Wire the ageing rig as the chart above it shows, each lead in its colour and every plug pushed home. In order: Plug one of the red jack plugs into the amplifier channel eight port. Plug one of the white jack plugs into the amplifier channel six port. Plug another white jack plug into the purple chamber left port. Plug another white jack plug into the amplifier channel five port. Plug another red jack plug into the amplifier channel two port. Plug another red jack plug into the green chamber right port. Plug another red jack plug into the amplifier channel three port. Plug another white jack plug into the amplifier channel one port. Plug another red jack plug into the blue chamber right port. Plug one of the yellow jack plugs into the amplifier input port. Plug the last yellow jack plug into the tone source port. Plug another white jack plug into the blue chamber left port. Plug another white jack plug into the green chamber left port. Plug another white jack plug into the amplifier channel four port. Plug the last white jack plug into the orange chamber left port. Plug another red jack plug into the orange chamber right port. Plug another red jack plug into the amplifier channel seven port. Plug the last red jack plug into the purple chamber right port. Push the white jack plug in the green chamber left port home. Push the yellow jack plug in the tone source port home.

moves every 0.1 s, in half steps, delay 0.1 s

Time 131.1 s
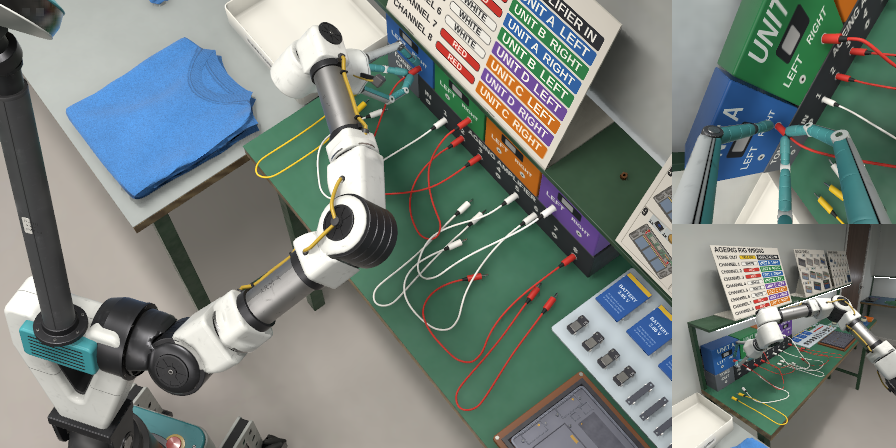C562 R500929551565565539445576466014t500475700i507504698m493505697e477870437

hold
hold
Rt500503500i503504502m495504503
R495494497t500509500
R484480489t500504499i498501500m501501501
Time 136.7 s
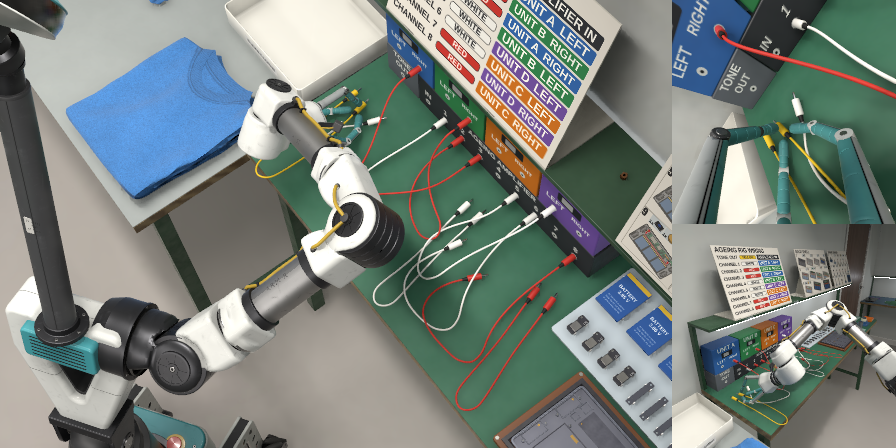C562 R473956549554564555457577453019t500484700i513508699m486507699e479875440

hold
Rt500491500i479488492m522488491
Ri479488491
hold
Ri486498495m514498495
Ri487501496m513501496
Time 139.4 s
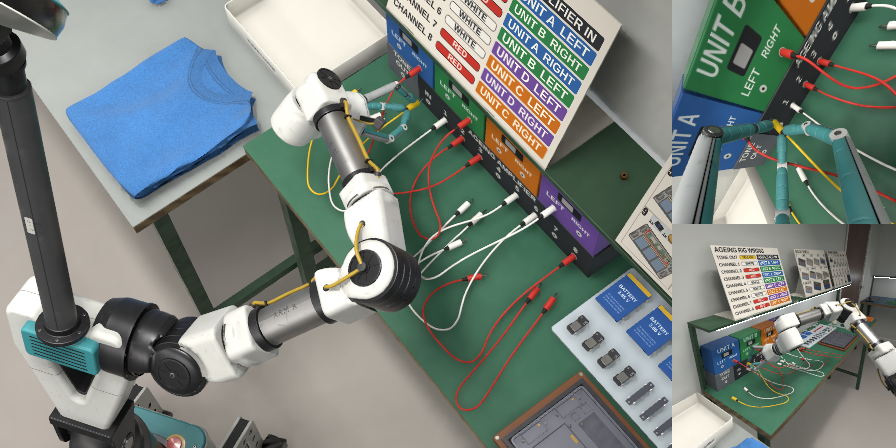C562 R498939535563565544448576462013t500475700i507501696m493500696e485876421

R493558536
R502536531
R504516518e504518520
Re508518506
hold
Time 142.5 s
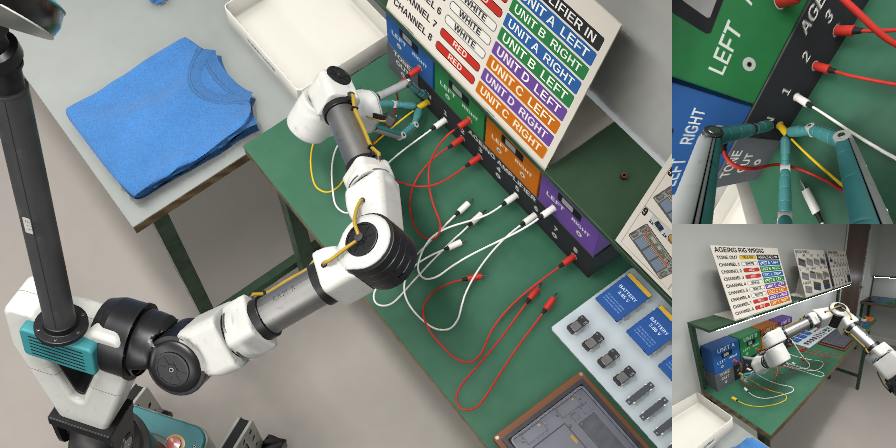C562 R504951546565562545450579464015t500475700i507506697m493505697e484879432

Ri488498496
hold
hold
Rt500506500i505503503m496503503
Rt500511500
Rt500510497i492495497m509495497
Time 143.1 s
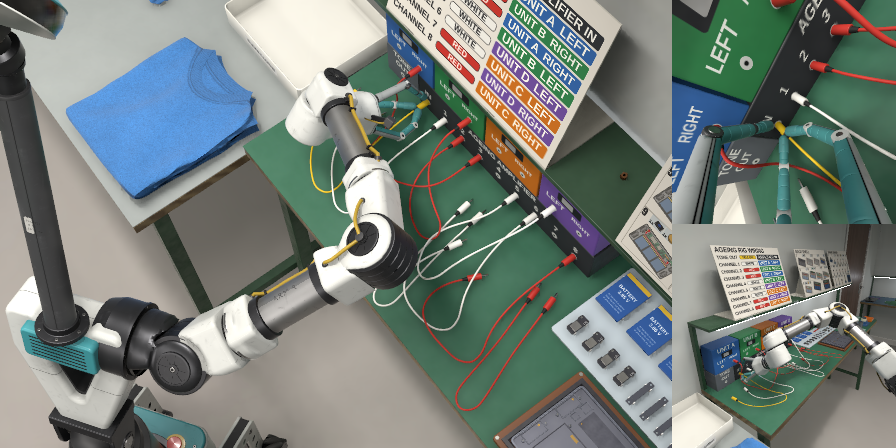C562 R504951546565561545450579464014t500476700i508505697m493504698e484879432

R497498499t500514494i479488491m521488491
R489488493t500501500i502501500m497501500
R480472484i504504502m494504502
R468440475500498500500t500495504i505506502m493506502
R466410469m496503501
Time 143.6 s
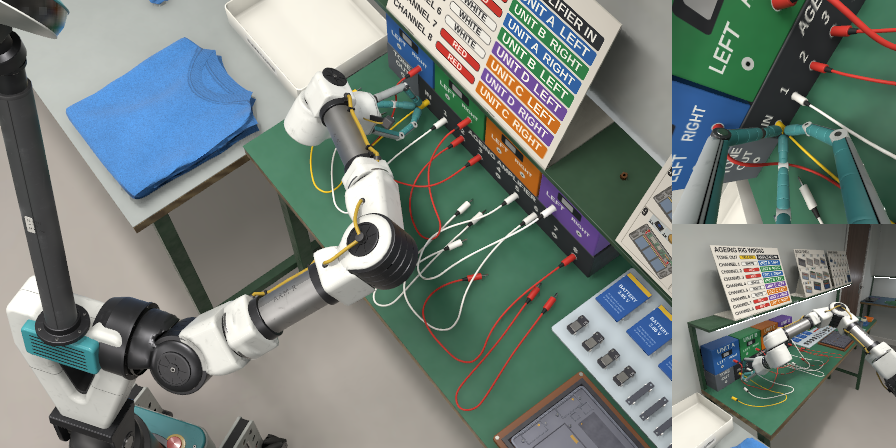C562 R502950545565561545450579464009t500488698i509505698m491504699e484878432

R465386472499498503500i501500500m500501500
R463376478499498503500i499499500m501499500
R444402491499496503500e483470493
R416452507498496501500e475470525
R390504518498496501500e468474555
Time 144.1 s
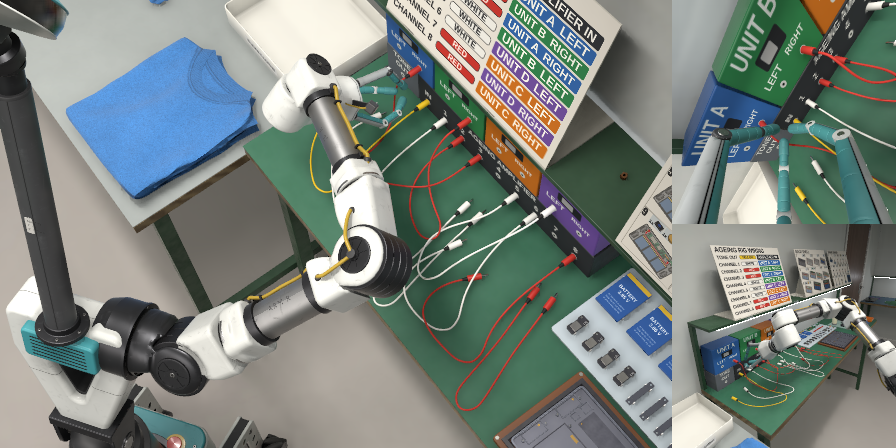C562 R496929541564562546450578463015t500486700i512507700m488507700e481871425

R378534526498496501500e461476572
R378544526499496503500e461486578
R382548527499496503500e473512585
R398556523499496503500e492540583
R426568518e504556575
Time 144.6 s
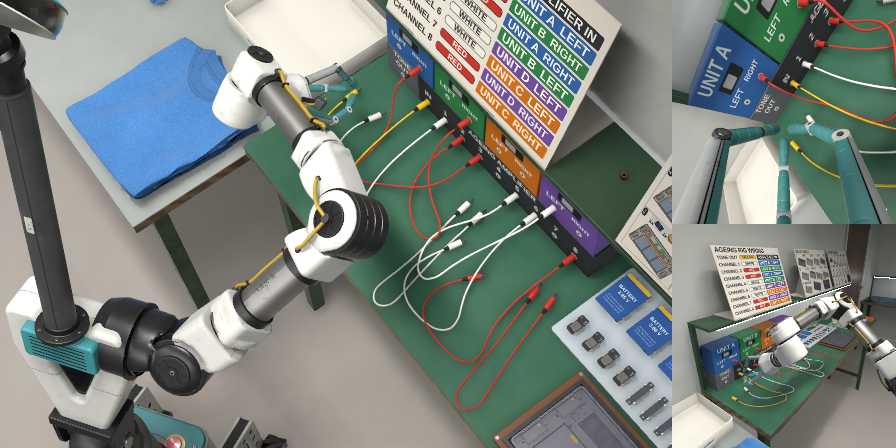C562 R469933546561563547451577460014t500486700i511506700m488506700e473866440

R453568511499498503500e513562557
R470558506e511552540
R482540504e506534525
R490520501e503518514
hold
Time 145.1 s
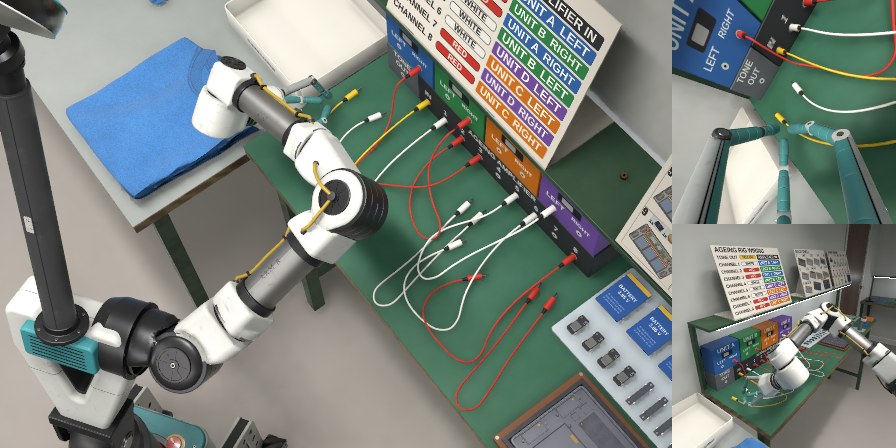C562 R458947549560565547450576459014t500486700i511506700m488506700e473876452

hold
hold
hold
hold
R515506514
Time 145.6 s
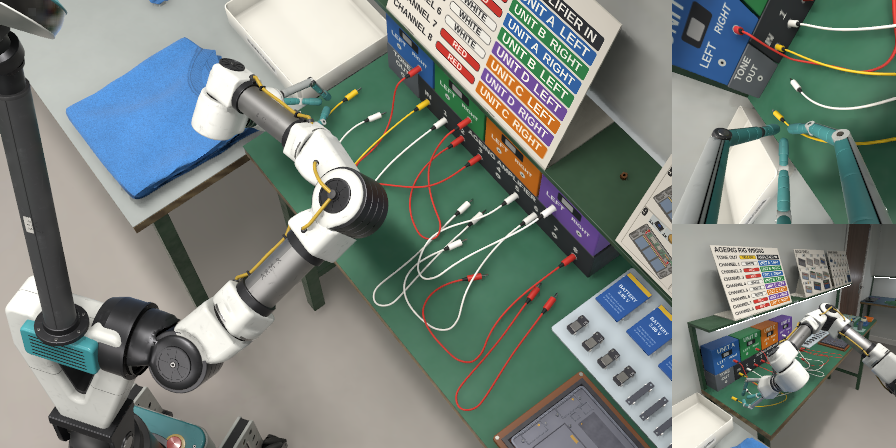C562 R457948549560565547450576459014t500486700i511506700m488506700e473876453

R533516529
R549528539
R549532539
R535534528
R519532519
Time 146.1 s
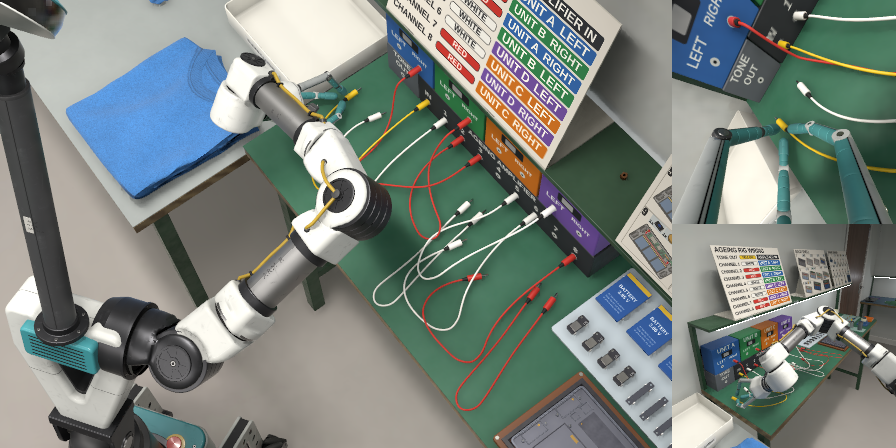C562 R466954556560565547450576459014t500486700i511506700m488506700e475880454

R506520511
R501508502
Rm500502500
Ri500502500
Ri501503500m500503500
Rt500489500i487494495m514494495
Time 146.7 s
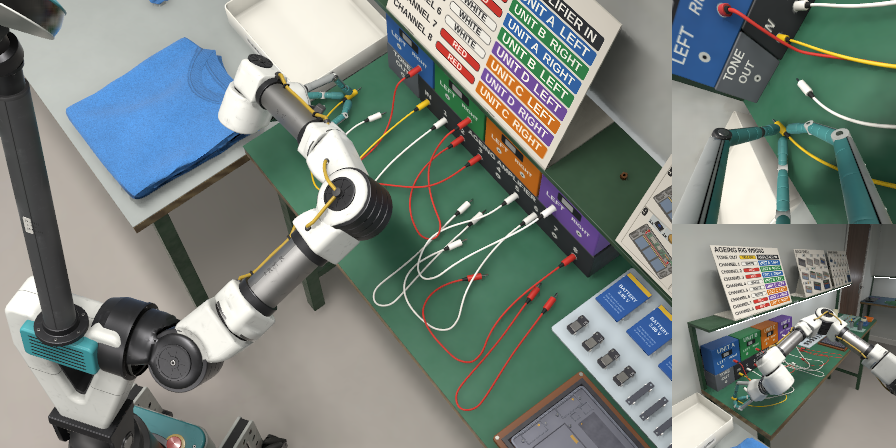C562 R468957558560565548450576459012t500486700i511504699m489504699e475882455

Ri477490490m523490490
Ri480491492m519491492
Ri482496493m517496493
Ri484500495m516500495
hold
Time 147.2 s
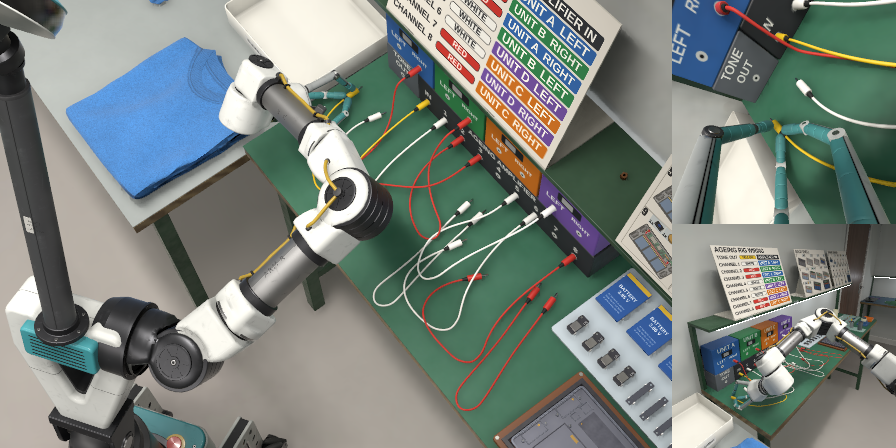C562 R468958558560565547450576459013t500476700i507498697m493498697e475882455

hold
hold
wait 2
R498472501e503502497
R500444500e499490492
R503408497502502499500e499476479
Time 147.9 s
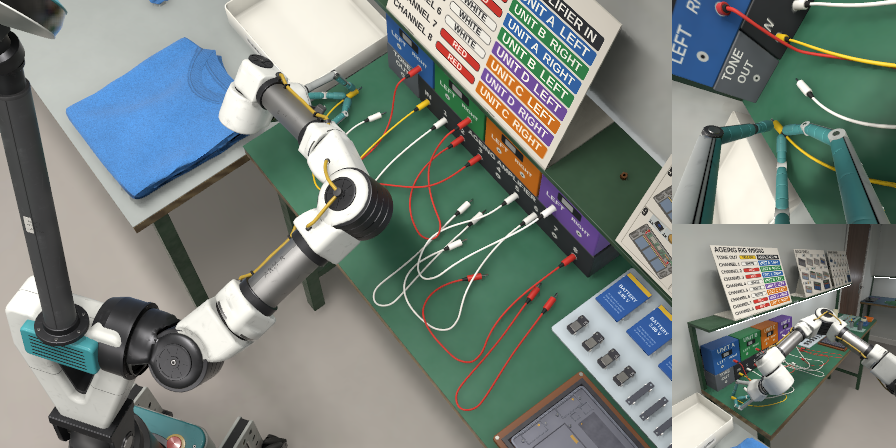C562 R468957558560565547450576459013t500475700i507500697m493500697e475882455

R508386493499504498500e499470473
R513370496500504500500
R520374496500504500500
R536420494500506500500
R549482490
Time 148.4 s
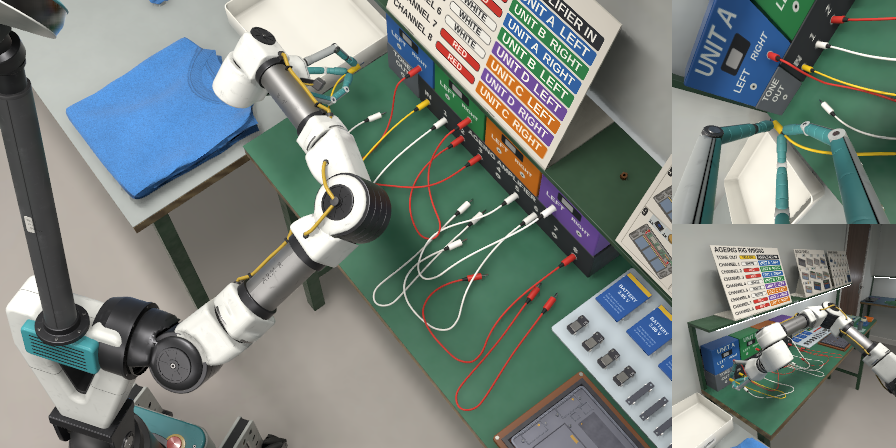C562 R471933557561565546449576460013t500475700i507500697m493500697e474874449

R548552492499506498500e525534494
R535594497e525550511
R524606503
R525596506502502499500
R531566511
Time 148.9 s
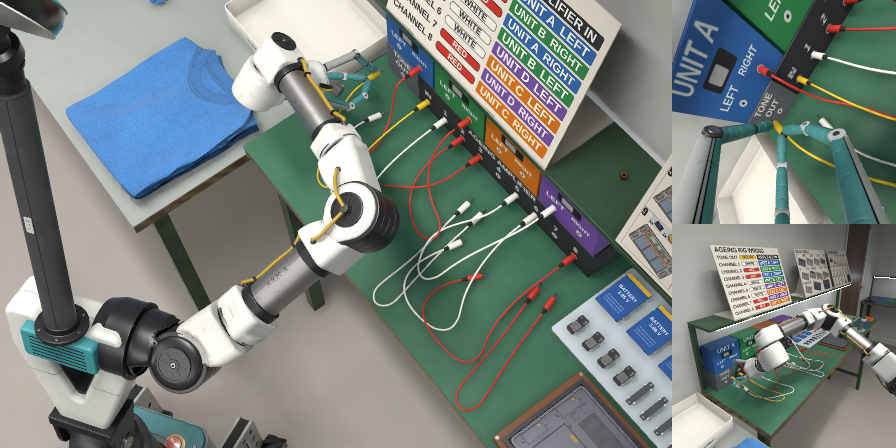C562 R480942556563565544448576461013t500475700i507500697m493500697e478879448

R530538515
R521514512
hold
hold
hold
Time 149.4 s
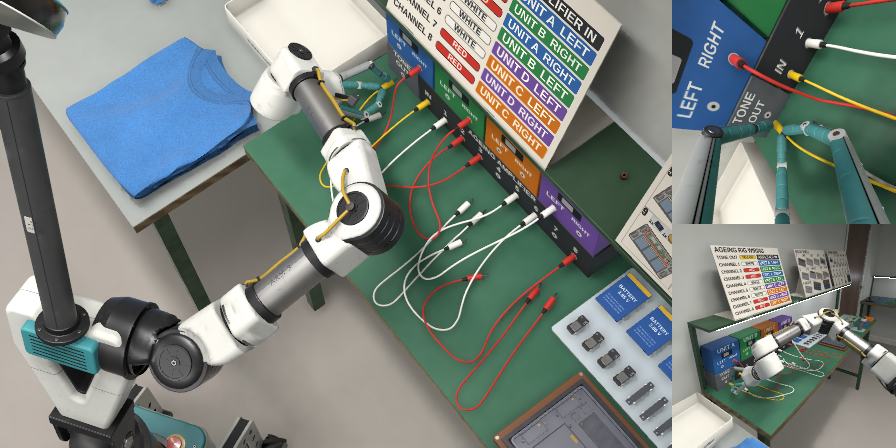C562 R486952559563564544448577462013t500475700i507500697m493500697e479883449

hold
R501498502501500497500
R506498504503500495500
R508498506
R508498506
R506496506
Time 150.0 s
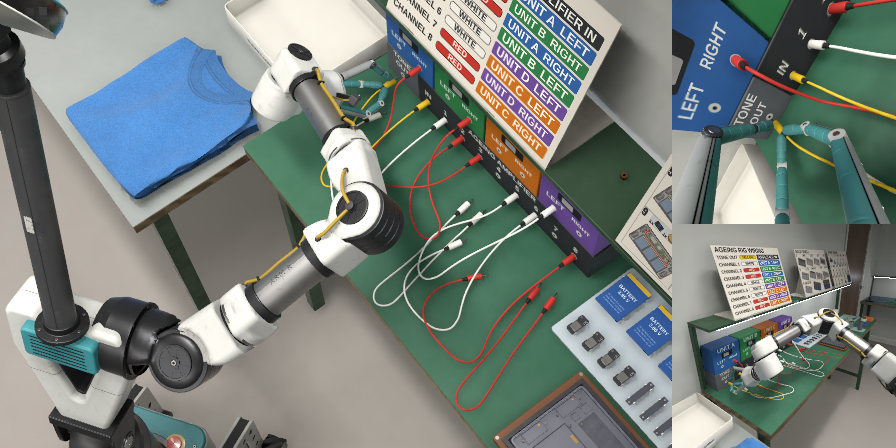C562 R487952559564563544449578463013t500475700i507500697m493500697e479884449

R506496506
R508496506
R508494506
R505494503
hold
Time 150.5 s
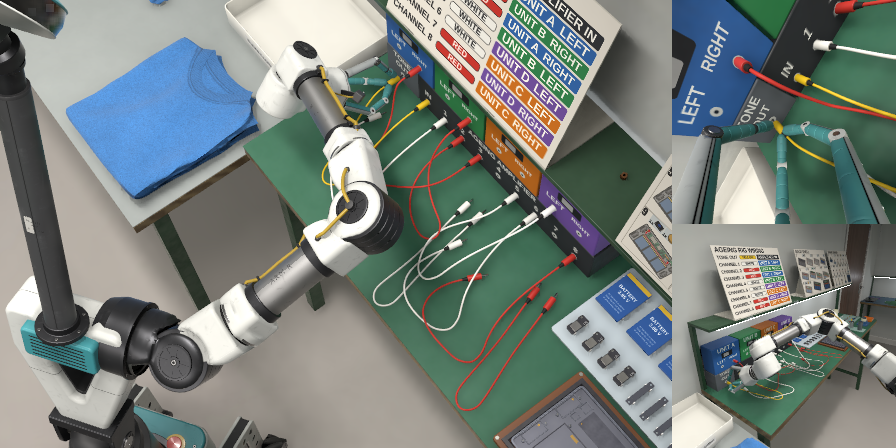C562 R489952561564563544450578463013t500475700i507501697m493501698e479884450

hold
R506496504
R511494509
R515492512
R515492512
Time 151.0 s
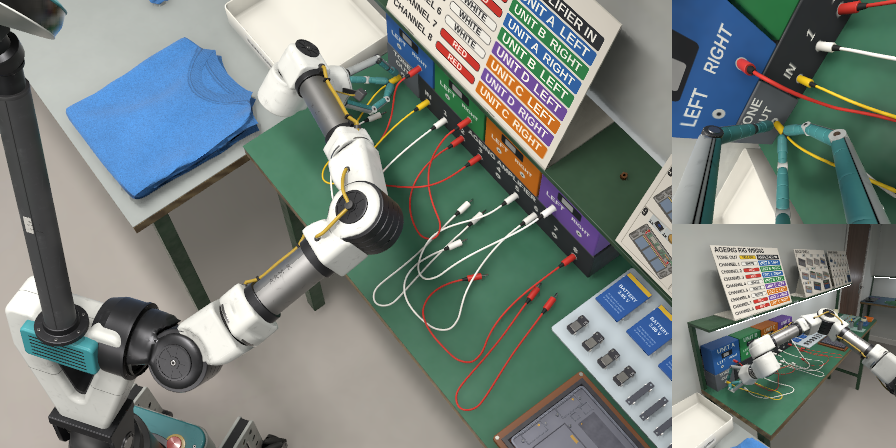C562 R490951562564563544450578463013t500475700i507502698m493502698e479884450

R517490513502500499500
R519490513
R516492511i483492494m515492494
Ri483489493m515490494
R503500501
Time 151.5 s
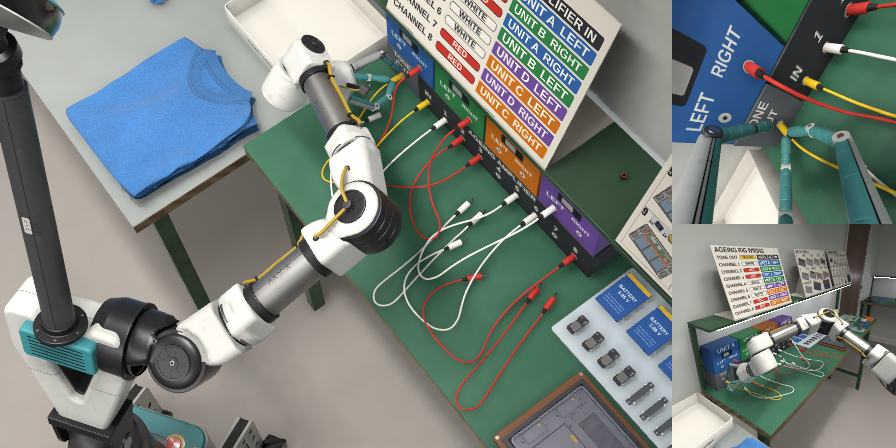C562 R492950563564563544449578463017t500475700i508508698m494508698e479884450

R491504492
R491504492i483491493
Ri483495494m516495494
R495496497
hold
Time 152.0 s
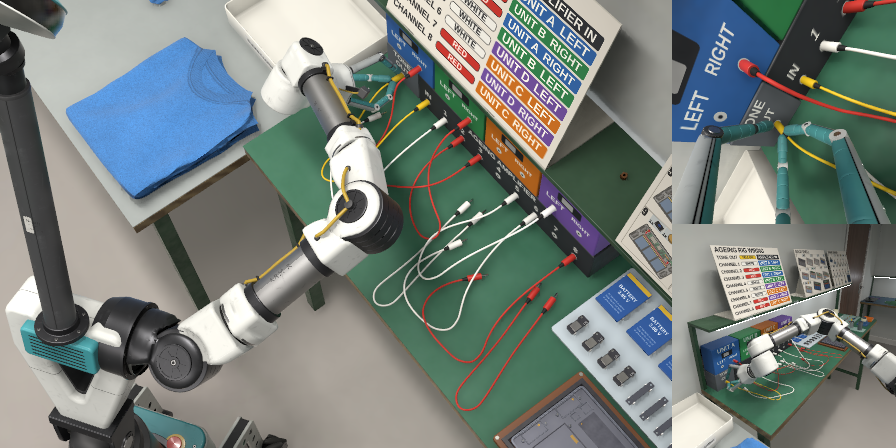C562 R491951563564563545449578463013t500475700i507502698m493502698e479884450

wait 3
R495494497
hold
hold
Rt500503500i502503502m497504502
R493494498t500509500
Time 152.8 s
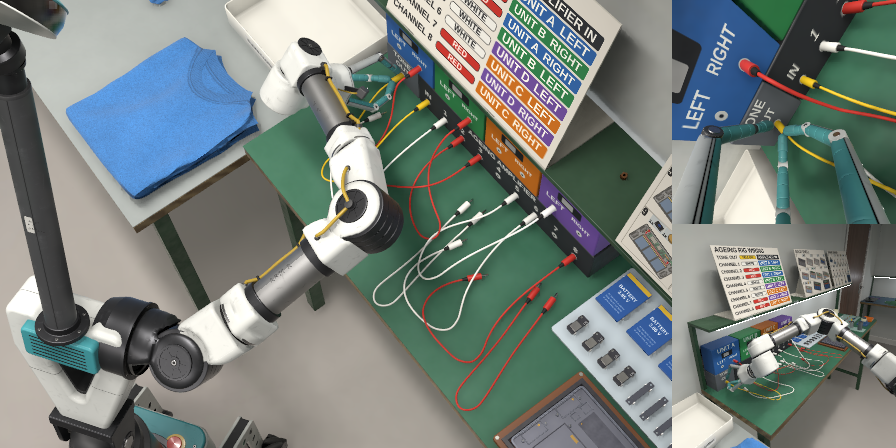C562 R491951563564562545450578463012t500475700i506502698m494501698e479884450

R482478491t500504499i497500500m502500500e500500500
R473458482t500505498i492496497m508496497e499490492
R468422475500504500500t500504500i504503500m496502500e494478489
R470392472500510500500t500505501e486464490
R471374476498514501500e476456497
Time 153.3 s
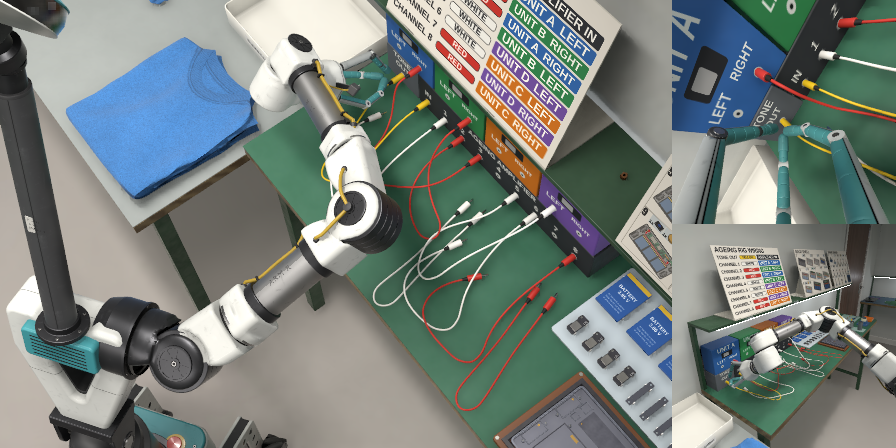C562 R487945560564562545449578464006t500484698i506502698m495502698e478881448

R472378478498514501500
R453432461499514503500
R433494438499516503500
R421544421498516501500e492496509
R421566421498516501500e495506516
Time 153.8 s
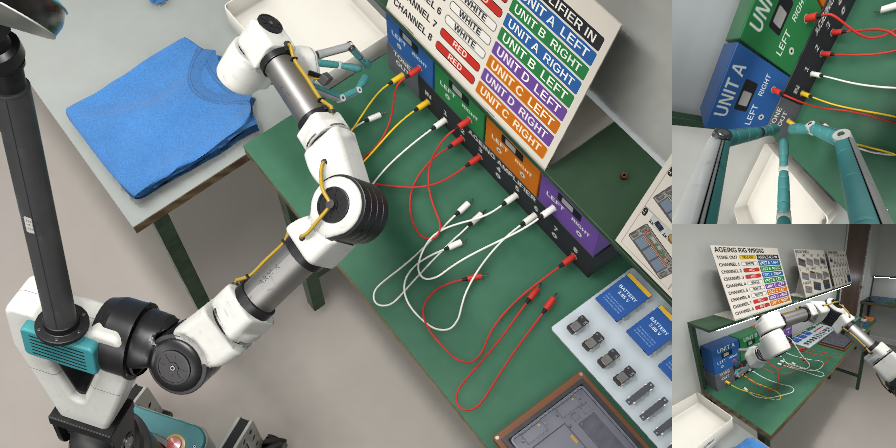C562 R477927550568564536444577469014t500487700i512507699m488506699e473871447

R440576440498512501500e497516524
R460584461498510501500e497522530
R478576478e501526527
R485560488
R492532494
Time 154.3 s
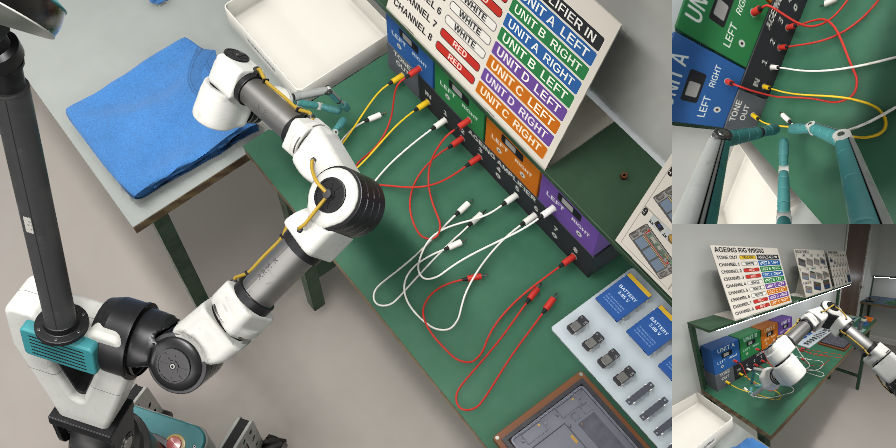C562 R467945539571564531442577473014t500487700i512507699m488506699e472874452

R494512496
hold
hold
hold
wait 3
R500498500
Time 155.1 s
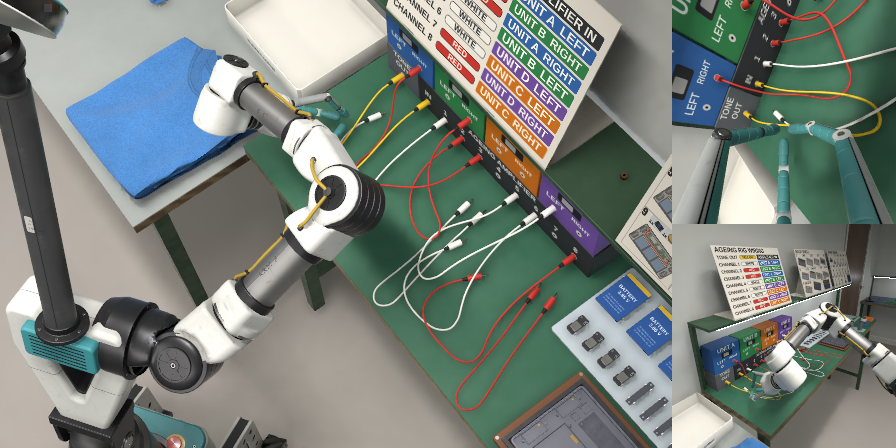C562 R466948539570564530442577473014t500487700i512507699m488506699e472875453

hold
hold
hold
hold
R518502509t500497500i502501500m498502500
R540508518
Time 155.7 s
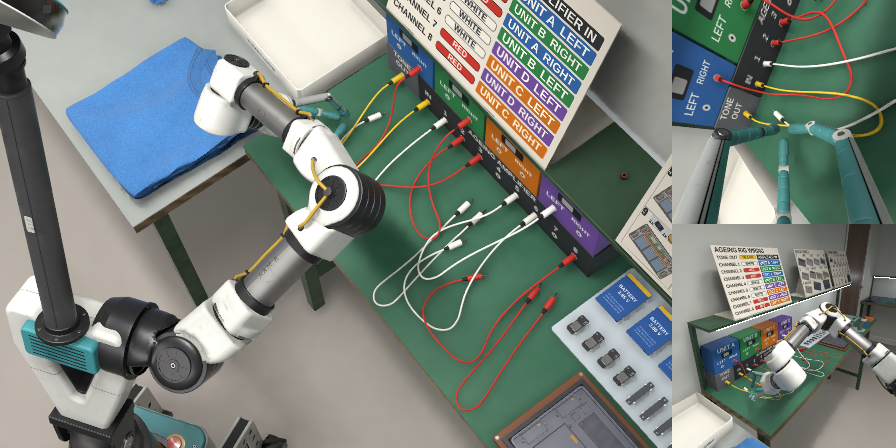C562 R466948539570564530442577473014t500487700i512507699m488506699e472875453

R561514526500502500500t500498500
R570516527
R570520527
R563522525e522532495
R546530516
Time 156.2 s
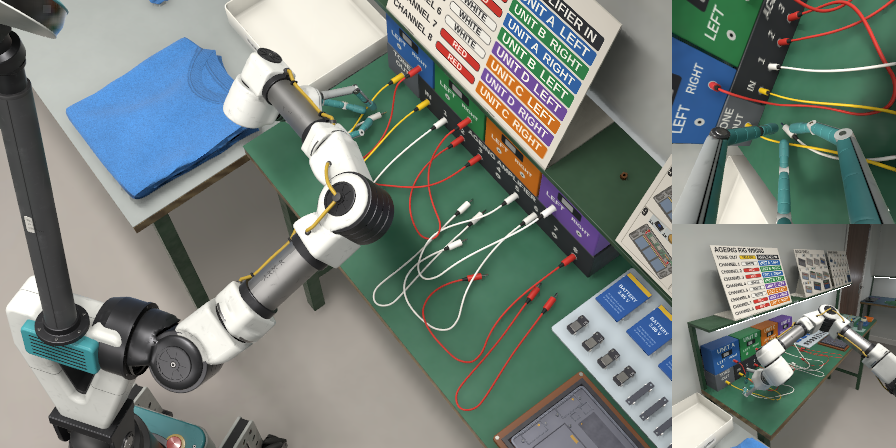C562 R481952545571564529441576473019t500484700i514508699m486508699e475879451

R523532507
R499524498
R483512493m500501501
R473502490
R471500489i501504501
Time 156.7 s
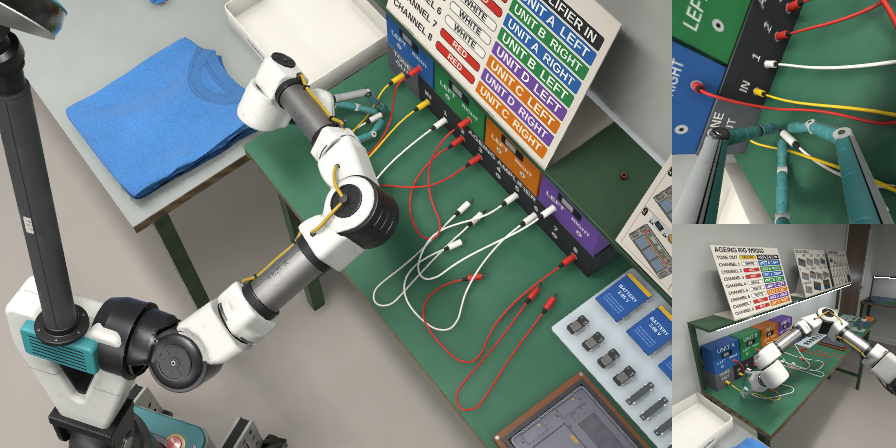C562 R484957546571564530441577474017t500484700i513505699m486505699e477882452

R468500487i501505501m500506501
R470500487i501506501m500507501
R475502489m500508501
Ri501507502
Ri502508502m500509501
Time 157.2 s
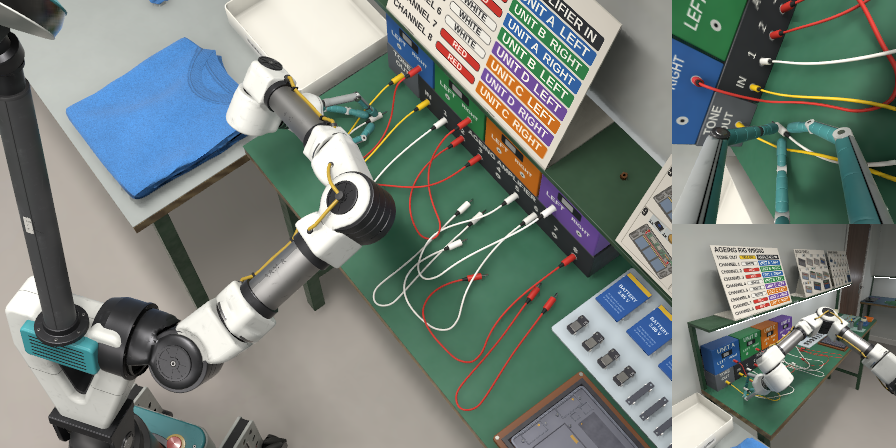C562 R479957544571564530442577474016t500484700i513504699m486504699e476881453

Ri502509502m500510501
Ri502510502m500511501
Rt500492500i485494495m513496497
Ri477491490m524491490
Ri479491491m522492491
Ri483495493m519496492
Ri484499494m517500494
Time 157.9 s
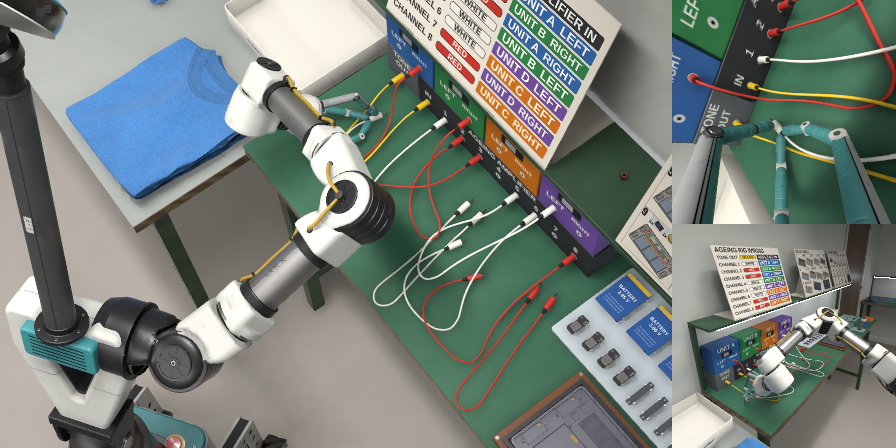C562 R479958544571564530442577474012t500476700i506499696m492499697e476881453

R497494499
hold
hold
hold
hold
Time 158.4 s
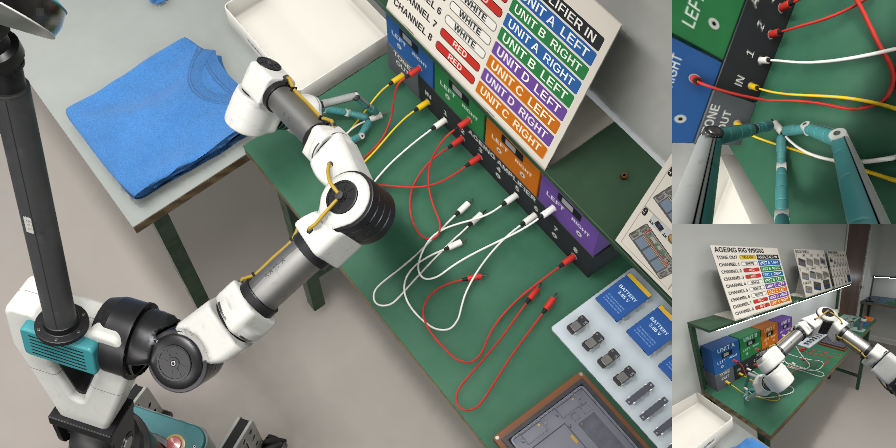C562 R479958544571564530441577473012t500476700i506499696m493500697e476881453

R497478499
R496456499500498500500
R497422503500492500500e506482473
R498400507500488500500e510482465
R502386512500482500500
R502382518502480499500
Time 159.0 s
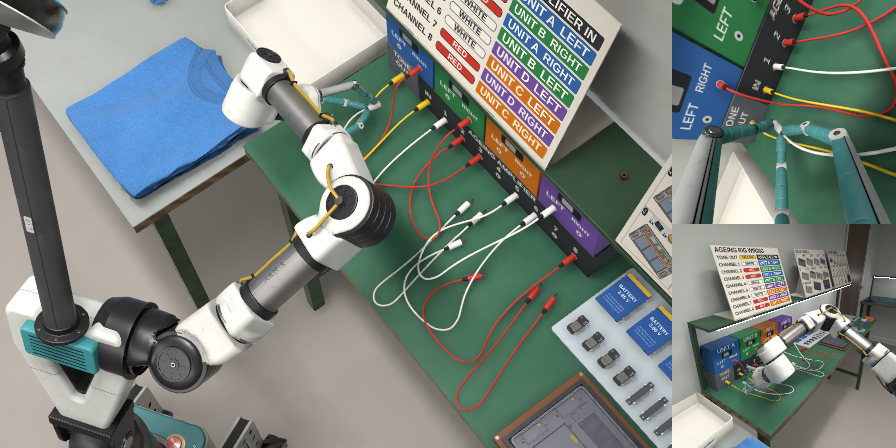C562 R478947545569564532442576471012t500476700i506499696m493500697e476878449

R502396531502480499500
R504420543500480500500
R508468554500484500500
R514506554
R523520543e504526524
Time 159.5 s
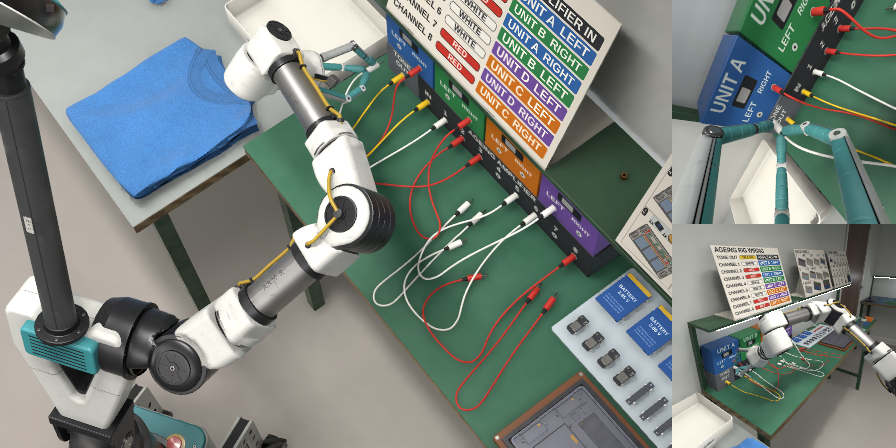C562 R479927552564565541447576464012t500476700i506499696m493500697e476873444

R527514531502498499500
R518502515
hold
R500496500
hold
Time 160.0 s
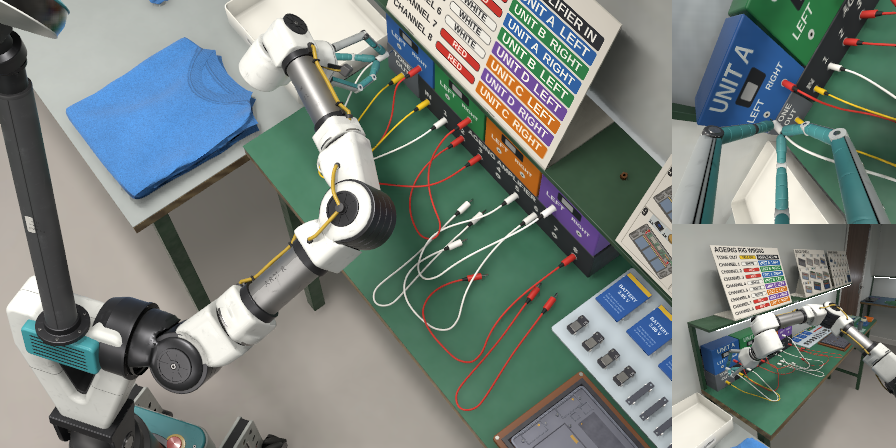C562 R484930560563565544447576462012t500476700i506499696m493500697e476876447

hold
hold
R503500501501500497500
R508502506503498495500
R513504508
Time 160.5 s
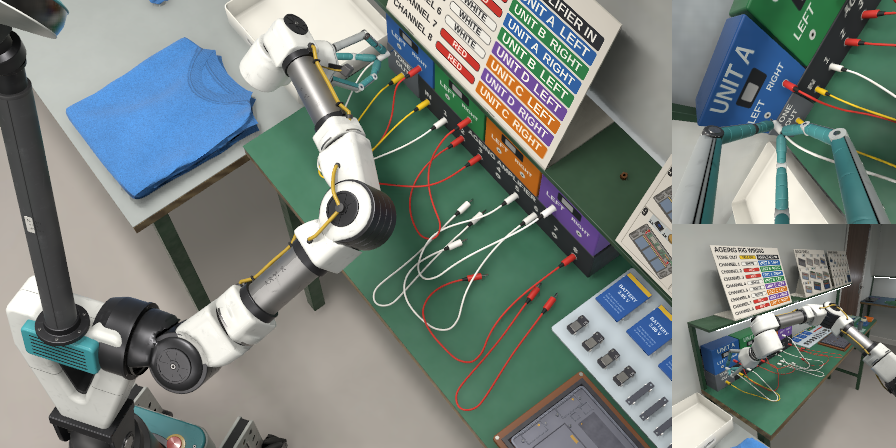C562 R485930560563564544448577463012t500476700i506499696m493500697e476876447

R513500508
R511496507
R508496506
R506494506
R506494506
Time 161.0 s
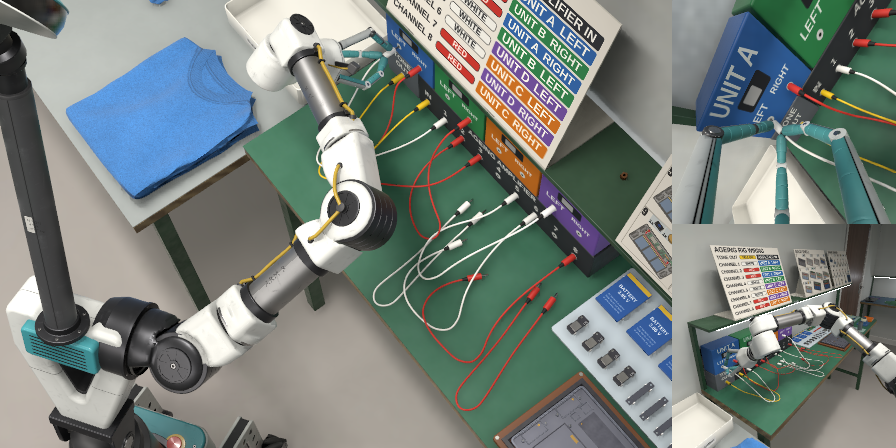C562 R488931562564563545450578463012t500476700i506500696m493500697e477877447

R506494504
R503496503
hold
hold
hold
R503496503
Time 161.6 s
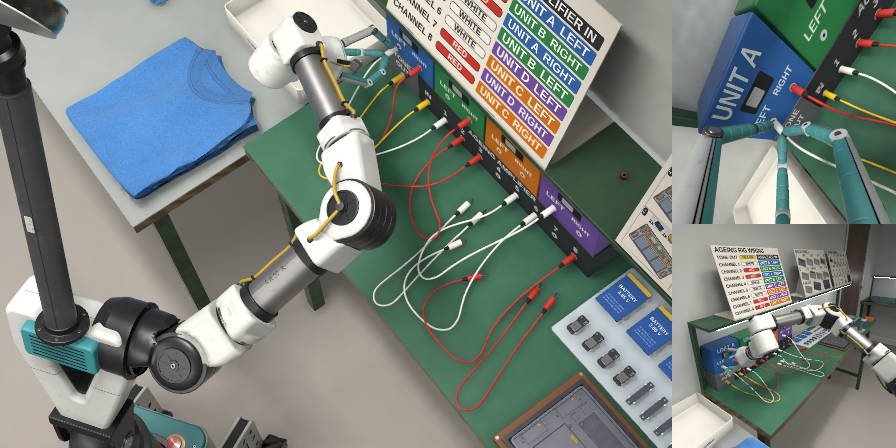C562 R489930563564563545450578463012t500476700i506501696m493501697e476877447

R507494508
R512492511
R515490512
R518490511
R518490511
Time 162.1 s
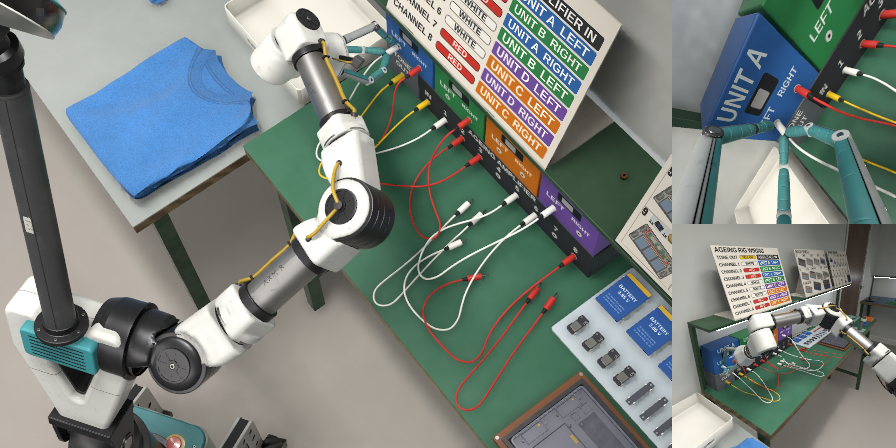C562 R490929565563563545449578463015t500476700i507506696m493505697e476877448

R516494509i483490493m516492493
hold
R499502498m516490493
R491504491
R489504491m517492493
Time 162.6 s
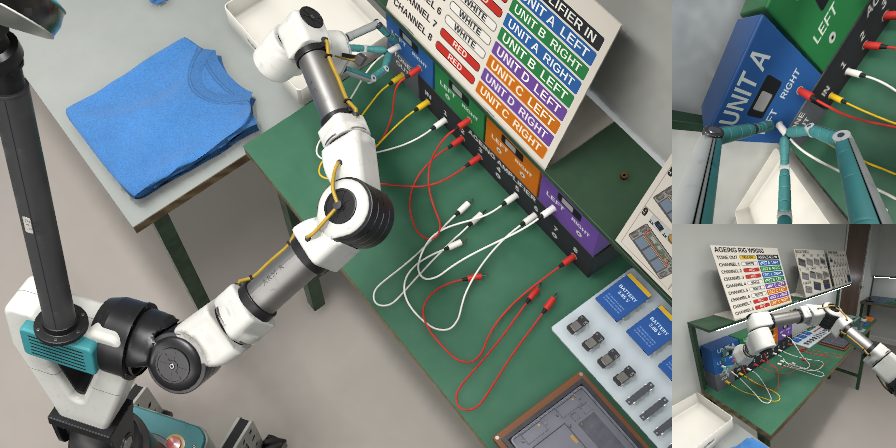C562 R491929565563563545449578462014t500476700i507505696m493504697e476877448

hold
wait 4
R495496497
hold
hold
Rt500503500i505506504m496506503
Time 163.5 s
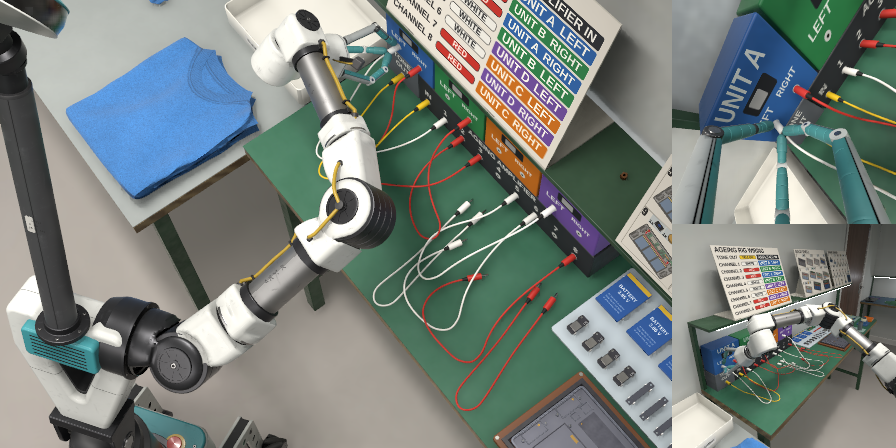C562 R490930564564563545450578463012t500476700i506501696m493500697e476876448

Rt500509500
Rt500505499i499502501m503502501
Rt500516494i480489491m521489491
R495494497t500504500i502501500m498502500
R485480488i504504501m495504501
